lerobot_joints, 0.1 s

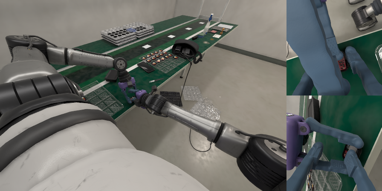R joints 67 -22 -104 67 -132 17 -63, 334 378 49, 6 88 -47, -3 -47 -88, 42. L joints -13 88 -11 114 107 -61 -80, 335 380 20, -3 -46 -89, -100 7 0, 42. Torso joints 155. Camera 96 55 493, 47 47 -75, 71 -71 0
{"right_j1.pos": 67.4, "right_j2.pos": -22.2, "right_j3.pos": -104.3, "right_j4.pos": 67.3, "right_j5.pos": -132.2, "right_j6.pos": 17.3, "right_j7.pos": -62.6, "right_grip.pos": 42, "left_j1.pos": -13.1, "left_j2.pos": 87.9, "left_j3.pos": -10.7, "left_j4.pos": 114.1, "left_j5.pos": 106.6, "left_j6.pos": -61.5, "left_j7.pos": -79.9, "left_grip.pos": 42, "t1.pos": 155.0}

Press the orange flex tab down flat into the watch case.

{"right_j1.pos": 66.8, "right_j2.pos": -22.3, "right_j3.pos": -104.6, "right_j4.pos": 66.7, "right_j5.pos": -132.5, "right_j6.pos": 16.9, "right_j7.pos": -62.8, "right_grip.pos": 42, "left_j1.pos": -13.0, "left_j2.pos": 87.7, "left_j3.pos": -10.7, "left_j4.pos": 114.0, "left_j5.pos": 106.5, "left_j6.pos": -61.7, "left_j7.pos": -79.9, "left_grip.pos": 25, "t1.pos": 154.9}
